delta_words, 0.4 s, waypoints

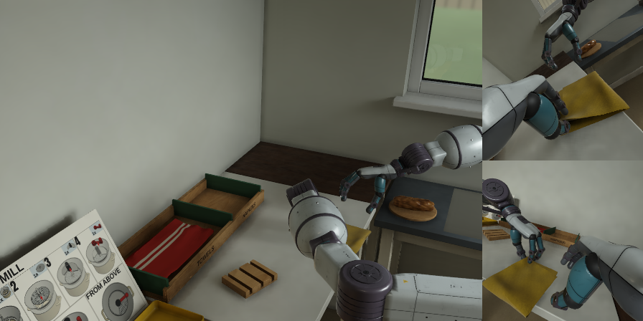R 414 885 1648, -40 88 -26, -89 -31 33, 73, tips 21 12 153, 30 105 155, 6 105 154. L 272 938 1536, 6 99 15, -39 16 -91, 14, tips 21 -37 153, 30 -70 155, 6 -74 155. Base. Camera 1803, 1 41 91, 100 -1 0

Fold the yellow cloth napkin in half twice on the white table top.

R right 0 open 1t500500500i500500500m500500500 L left 1 near 2 close 14t500492500i500508499m500509500 B500500500
